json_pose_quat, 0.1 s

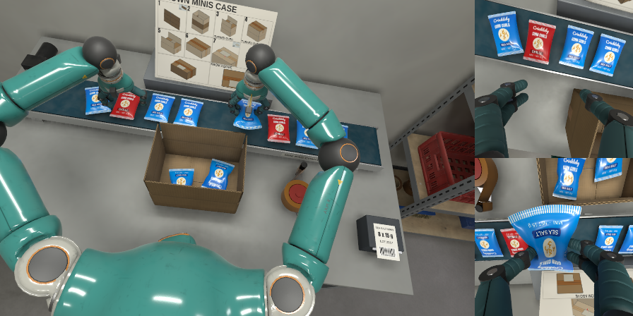R 593 -119 1033, 10 1 -100, 0 100 1, 46, tips 0 -35 145, 12 28 146, -12 27 146. L 567 254 1021, 18 2 -98, 14 -99 0, 81, tips 0 50 145, 12 -48 146, -12 -49 146. Base. Camera 43 -62 1745, 47 -6 -88, 10 -99 11
{"right": {"position": [0.593, -0.119, 1.033], "rotation": [0.048, 0.001, 0.999, 0.004], "gripper": 0.046, "thumb": [0.000, -0.035, 0.145], "index": [0.012, 0.028, 0.146], "middle": [-0.012, 0.027, 0.146]}, "left": {"position": [0.567, 0.254, 1.021], "rotation": [0.005, -0.993, -0.071, -0.090], "gripper": 0.081, "thumb": [0.000, 0.050, 0.145], "index": [0.012, -0.048, 0.146], "middle": [-0.012, -0.049, 0.146]}, "base": [0.000, 0.000, 0.000]}

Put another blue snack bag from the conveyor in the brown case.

{"right": {"position": [0.537, -0.098, 1.044], "rotation": [0.025, 0.000, 1.000, 0.000], "gripper": 0.042, "thumb": [0.000, -0.033, 0.145], "index": [0.012, 0.026, 0.145], "middle": [-0.012, 0.026, 0.145]}, "left": {"position": [0.595, 0.302, 0.999], "rotation": [0.017, -0.988, -0.096, -0.123], "index": [0.012, -0.049, 0.146]}}
